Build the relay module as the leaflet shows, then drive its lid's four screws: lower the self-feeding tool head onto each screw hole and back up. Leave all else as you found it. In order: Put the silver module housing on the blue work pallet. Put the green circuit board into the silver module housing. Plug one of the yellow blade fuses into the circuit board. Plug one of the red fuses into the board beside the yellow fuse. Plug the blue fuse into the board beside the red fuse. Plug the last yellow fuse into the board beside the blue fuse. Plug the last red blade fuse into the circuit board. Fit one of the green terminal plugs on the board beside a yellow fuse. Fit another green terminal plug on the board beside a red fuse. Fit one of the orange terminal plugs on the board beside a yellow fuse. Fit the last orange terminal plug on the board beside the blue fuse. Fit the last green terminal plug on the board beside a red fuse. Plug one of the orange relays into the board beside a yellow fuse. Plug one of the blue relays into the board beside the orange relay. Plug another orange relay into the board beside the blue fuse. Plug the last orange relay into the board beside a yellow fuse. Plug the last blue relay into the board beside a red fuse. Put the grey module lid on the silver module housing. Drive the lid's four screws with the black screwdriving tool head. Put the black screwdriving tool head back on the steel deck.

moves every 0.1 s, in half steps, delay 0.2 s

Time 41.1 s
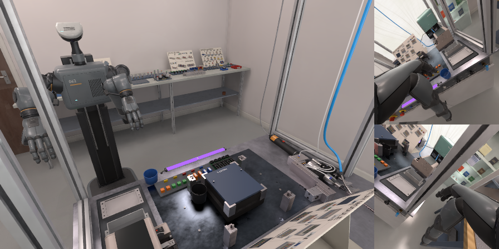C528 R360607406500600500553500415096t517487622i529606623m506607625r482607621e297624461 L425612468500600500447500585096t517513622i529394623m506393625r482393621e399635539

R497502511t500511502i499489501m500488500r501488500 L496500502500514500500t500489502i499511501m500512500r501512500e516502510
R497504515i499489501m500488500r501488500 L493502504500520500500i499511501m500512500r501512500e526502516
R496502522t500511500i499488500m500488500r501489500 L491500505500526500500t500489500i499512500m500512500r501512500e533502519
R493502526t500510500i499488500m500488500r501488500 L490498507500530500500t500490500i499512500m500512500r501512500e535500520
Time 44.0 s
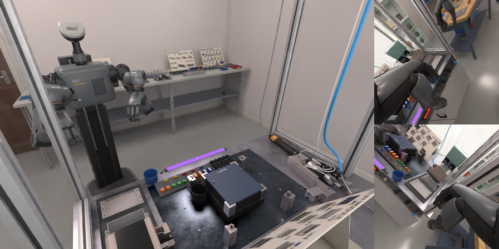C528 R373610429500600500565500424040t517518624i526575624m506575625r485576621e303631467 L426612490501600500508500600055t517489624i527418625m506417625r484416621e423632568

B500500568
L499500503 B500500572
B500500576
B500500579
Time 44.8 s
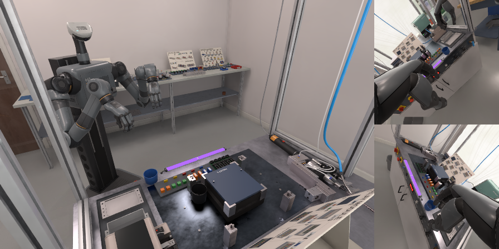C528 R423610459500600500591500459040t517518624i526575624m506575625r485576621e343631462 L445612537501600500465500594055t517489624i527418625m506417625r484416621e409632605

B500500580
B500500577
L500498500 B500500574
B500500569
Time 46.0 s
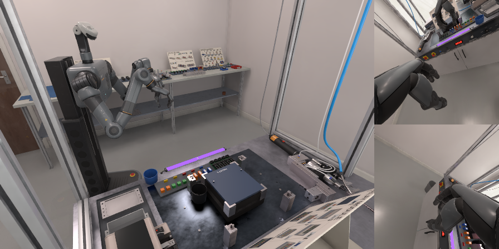C528 R461610526500600500599500516040t517518624i526575624m506575625r485576621e394631485 L436612603501600500419500558055t517489624i527418625m506417625r484416621e367632640

R498500496 L501498497
B504500501
L499500498 B511500499
B520500499
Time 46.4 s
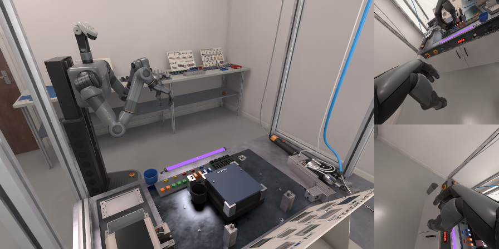C528 R462610530500600500598500520040t517518624i526575624m506575625r485576621e397631488 L434612606501600500417500555055t517489624i527418625m506417625r484416621e363632642

B529500499
L508502503498500501500 B537500500
R505502502 L505502502 B544500500
B551500500
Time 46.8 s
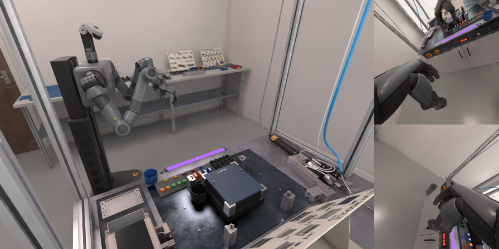C528 R472610532500600500598500520040t517518624i526575624m506575625r485576621e405631489 L444612608501600500417501555055t517489624i527418625m506417625r484416621e371632643

B556500500
B560500500
B564500500
B567500500
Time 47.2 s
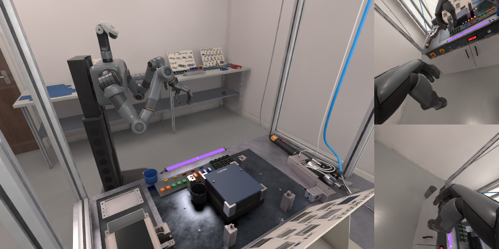C528 R495610536500600500598500520040t517518624i526575624m506575625r485576621e426631494 L467612612501600500417501555055t517489624i527418625m506417625r484416621e393632647

B569500500
B569500500
L500500500 B567500500
B565500500
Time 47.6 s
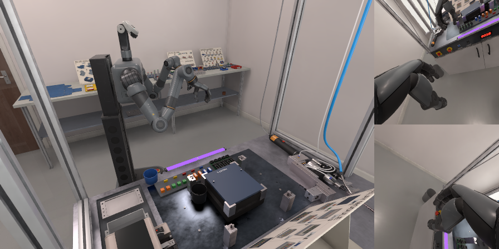C528 R524610542500600500598500520040t517518624i526575624m506575625r485576621e455631500 L496612618501600500417501555055t517489624i527418625m506417625r484416621e422632653

B563500500
B558500500
B554500500
B547500500
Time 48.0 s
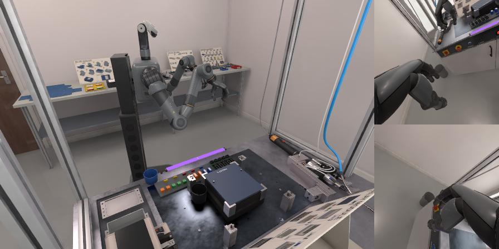C528 R556610549500600500598500520040t517518624i526575624m506575625r485576621e490631507 L527612625500600500417501555055t517489624i527418625m506417625r484416621e456632660

B540500500
B532500500
B524500500
B516500500
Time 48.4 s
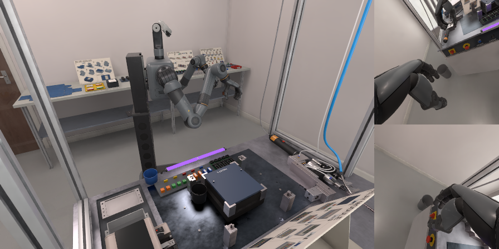C528 R572610552500600500598500520040t517518624i526575624m506575625r485576621e504631509 L544612628500600500417500555055t517489624i527418625m506417625r484416621e471632663

hold
B502500497
B502500491
B505500482
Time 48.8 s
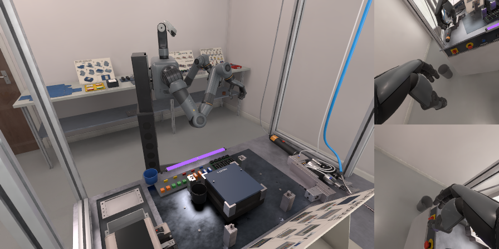C528 R578610553500600500598500520040t517518624i526575624m506575625r485576621e512631511 L550612629500600500417500555055t517489624i527418625m506417625r484416621e478632665

B507500474
L505502497 B509500467
R501502497 B511500461
B513499454
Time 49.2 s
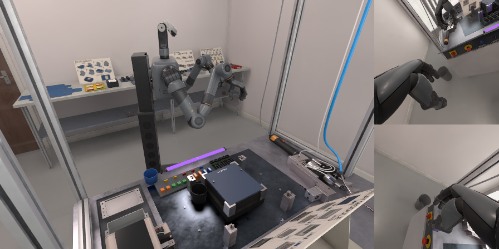C528 R578610546500600500599500514040t517518624i526575624m506575625r485576621e511631508 L555612623501600500420501560055t517489624i527418625m506417625r484416621e484632663

R499498498 B515499448
B517499443
L504500498 B518499439
B520499434
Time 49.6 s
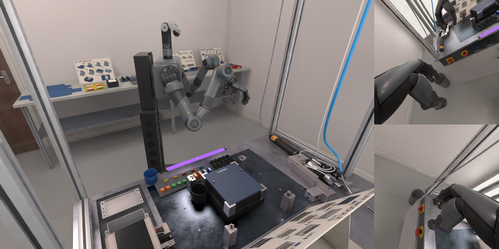C528 R578610527500600500600500499040t517518624i526575624m506575625r485576621e506631501 L566612607501600500430501571055t517489624i527418625m506417625r484416621e501632658

R497500499 L499500498 B521499429
B522498424
B522498421
R499500498 B524498420
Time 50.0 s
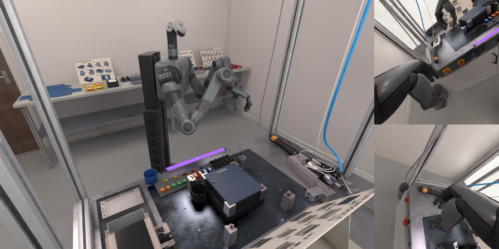C528 R572610499500600500597500475040t517518624i526575624m506575625r485576621e495631489 L580612579500600499449501586055t517489624i527418625m506417625r484416621e531632642

B524498420
B524498418
R499500498 B524498418
B524498420
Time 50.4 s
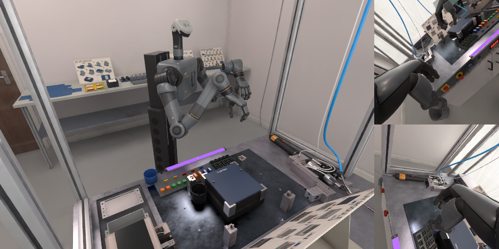C528 R559610471500600500588500452040t517518624i526575624m506575625r485576621e482631481 L587612547500600499472501596055t517489624i527418625m506417625r484416621e555632620

B524498420
B523498421
B522498425
B521498429
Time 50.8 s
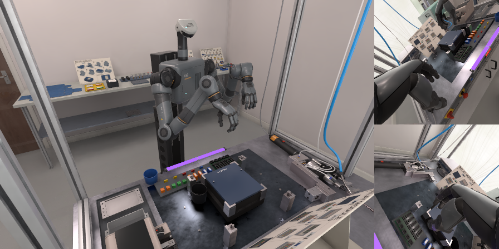C528 R542610449500600500575500434040t517518624i526575624m506575625r485576621e471631477 L586612518500600499494501600055t517489624i527418625m506417625r484416621e569632600

B520498433
B518498438
B517498443
R501498502 B516498448
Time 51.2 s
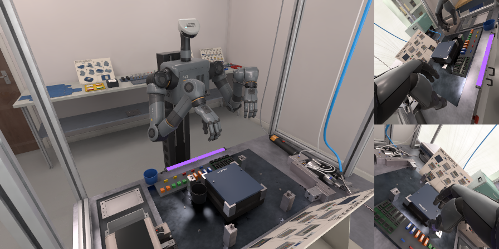C528 R521610433500600500559500419040t517518624i526575624m506575625r485576621e457631475 L578612490500600499515501599055t517489624i527418625m506417625r484416621e580632572

B514499454
R501500502 B512499460
B510499466
B508499472
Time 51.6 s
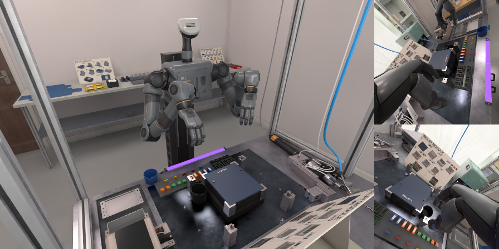C528 R504610423500600500546500411040t517518624i526575624m506575625r485576621e447631475 L570612471500600500531500595055t517489624i527418625m506417625r484416621e585632551

B505499481
R503498501 L502500504 B503499488
hold
hold
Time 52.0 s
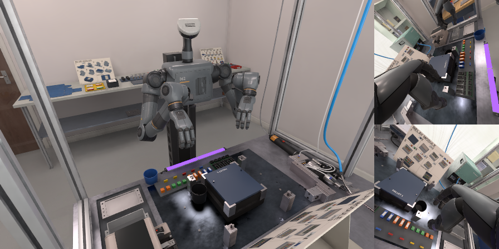C528 R496610420500600500539500408040t517518624i526575624m506575625r485576621e442631476 L564612463500600500538500593055t517489624i527418625m506417625r484416621e585632540

hold
hold
hold
Rt500499500i500502501 B500500500
Rt500493501i501509502m500505500r500494498
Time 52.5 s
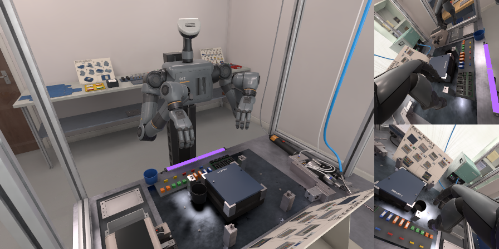C528 R495610420500600500538500408040t517518624i526575624m506575625r485576621e441631476 L564612463500600499538501593055t517489624i527418625m506417625r484416621e585632539

Rt500482501i502518502m500516501r501481487
Rt500474499i502526498m500525500r502465465
Rt500478498i502519498m500526499r502471456
Rt500485497i501511497r501486464
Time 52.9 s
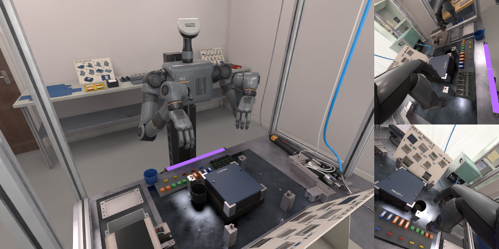C528 R495610420500600500538500408064t517507625i527589627m506585626r486561613e441631476 L564612463500600499538501593055t517489624i527418625m506417625r484416621e585632539

Ri501505499
Rr500499493
Rr500501495
hold
